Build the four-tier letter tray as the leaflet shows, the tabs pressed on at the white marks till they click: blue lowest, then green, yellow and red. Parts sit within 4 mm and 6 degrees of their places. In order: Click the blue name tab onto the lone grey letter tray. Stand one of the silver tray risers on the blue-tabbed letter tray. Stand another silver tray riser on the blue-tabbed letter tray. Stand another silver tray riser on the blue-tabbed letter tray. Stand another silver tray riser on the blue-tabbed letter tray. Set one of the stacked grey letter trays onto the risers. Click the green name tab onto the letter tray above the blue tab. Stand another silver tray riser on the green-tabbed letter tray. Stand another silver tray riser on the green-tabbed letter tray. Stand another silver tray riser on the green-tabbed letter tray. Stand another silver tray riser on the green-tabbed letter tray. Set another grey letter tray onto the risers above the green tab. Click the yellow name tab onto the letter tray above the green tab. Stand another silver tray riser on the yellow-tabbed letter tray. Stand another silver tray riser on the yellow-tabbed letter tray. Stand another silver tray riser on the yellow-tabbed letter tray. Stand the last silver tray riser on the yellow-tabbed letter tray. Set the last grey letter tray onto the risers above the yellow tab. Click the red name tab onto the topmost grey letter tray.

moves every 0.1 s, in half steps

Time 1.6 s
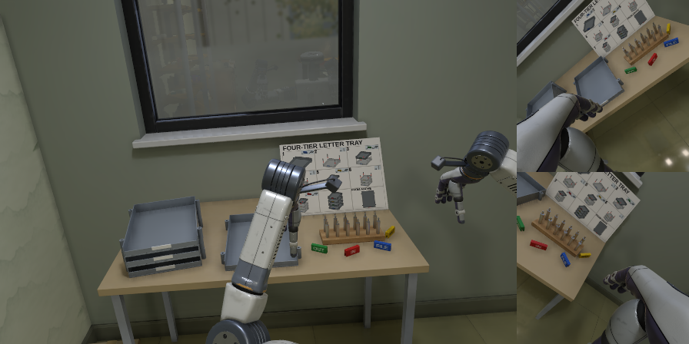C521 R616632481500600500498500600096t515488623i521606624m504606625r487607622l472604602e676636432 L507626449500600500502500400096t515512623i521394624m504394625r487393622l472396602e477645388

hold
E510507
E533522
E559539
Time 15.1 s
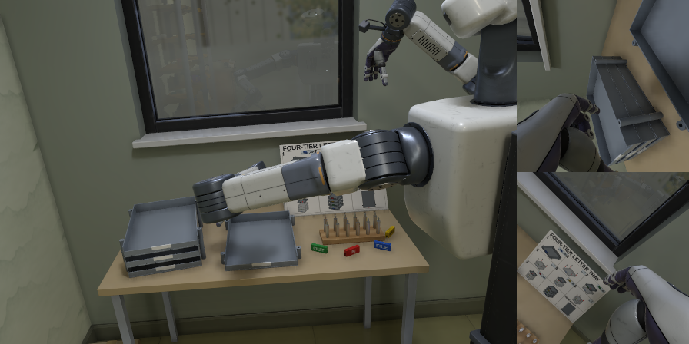C521 R589557568500600500481500598096t515488623i521606624m504606625r487607622l472604602e657560529 L450652532432570476533500406072t515512623i515395624m506457574r490460566l478461559e469595443

L482618510496498513500e530552538
L482618510496498513500e534552540
L484604507497498511500e535550538
L490582504499498507500
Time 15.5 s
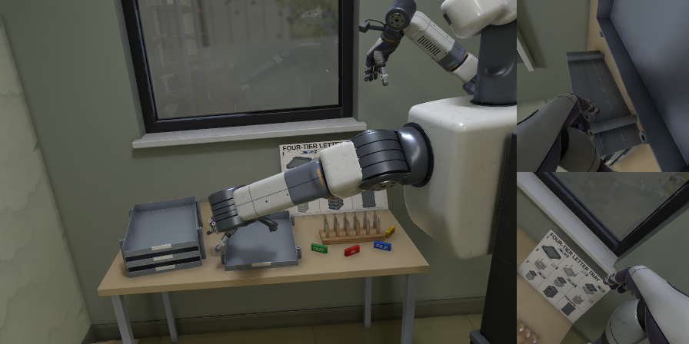C521 R589557568500600500481500598096t515488623i521606624m504606625r487607622l472604602e657560528 L447673533428564473534499406072t515512623i515395624m506457574r490460566l478461559e476606451

L494552503499500504500
L497524500
hold
hold
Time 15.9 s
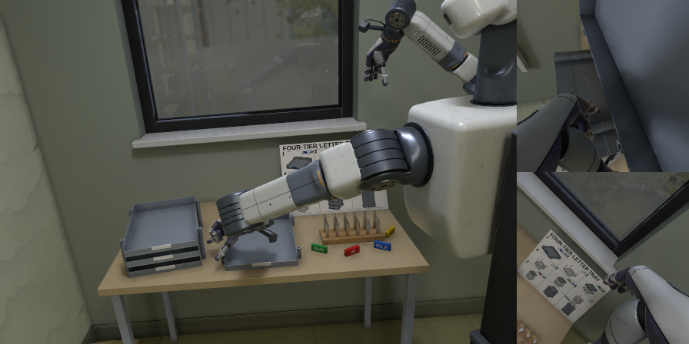C521 R589557568500600500481500598096t515488623i521606624m504606625r487607622l472604602e657560529 L446682533426561472535499406072t515512623i515395624m506457574r490460566l478461559e478609453

hold
hold
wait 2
L489512497
L476522493503500500500
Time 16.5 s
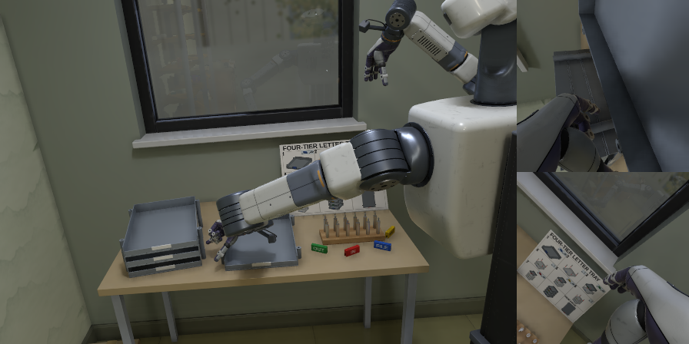C521 R589557567500600500481500598096t515488623i521606624m504606625r487607622l472604602e657560529 L444684533426561472535500406072t515512623i515395624m506457574r490460566l478461559e479610453

L470526490
L473522487
L476512473500502500500
L479504456
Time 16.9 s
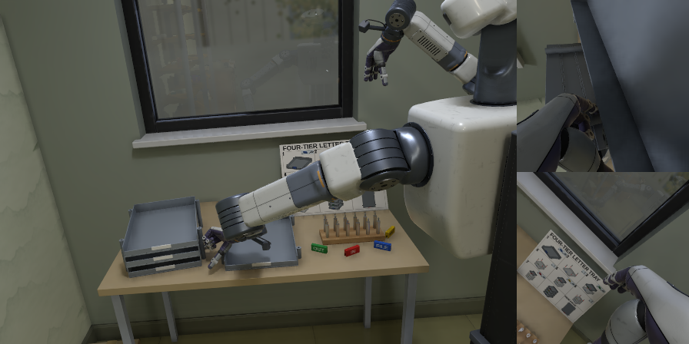C521 R589557568500600500481500598096t515488623i521606624m504606625r487607622l472604602e657560529 L439687529426562474534500406072t515512623i516393623m506457574r490460566l478461559e478611451

L476500442500502500500
L470500436
L467502434500502500500i499504502
L467500436i499505502
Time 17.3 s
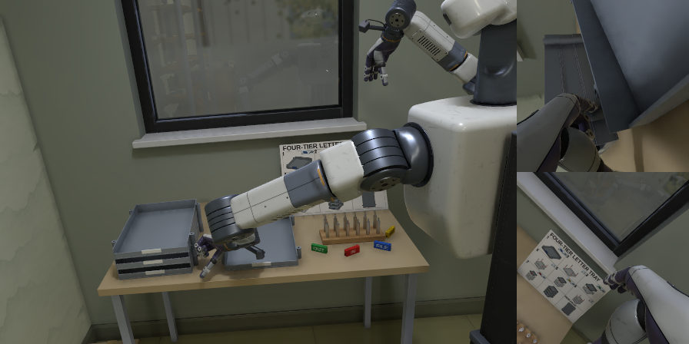C521 R589557568500600500481500598096t515488623i521606624m504606625r487607622l472604602e657560529 L434687517425562476532501405074t515512623i516390622m506457574r490460566l478461559e473607441

L465500436i499507502
L463500438500500500500i499506502
L462500439500502500500i499506502e482470465
L460502441
